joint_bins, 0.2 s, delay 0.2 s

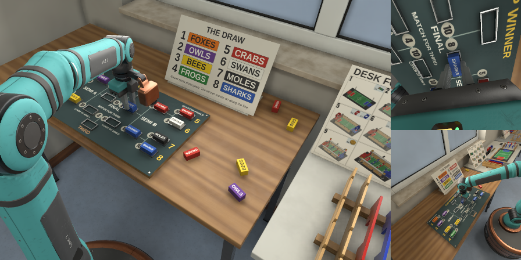R joints -39 1 111 0 68 118, 512 369 846, 0 0 -100, 98 19 0, 23. Camera 108 -400 1556, 49 51 -71, 72 -69 0

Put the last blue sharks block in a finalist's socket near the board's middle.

128 128 128 128 128 128 0
